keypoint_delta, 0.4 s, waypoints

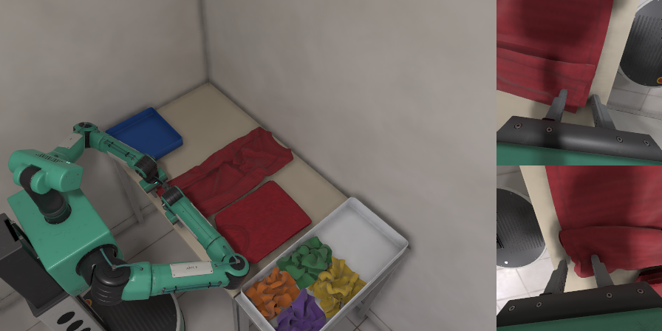R -271 1519 883, 10 99 8, 76 -12 64, 42. L -402 1525 1039, 9 99 8, -76 12 -64, 42. Base. Camera 1543, 0 79 61, 100 0 0

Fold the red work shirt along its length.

L500502500500500500500500500 B500500500
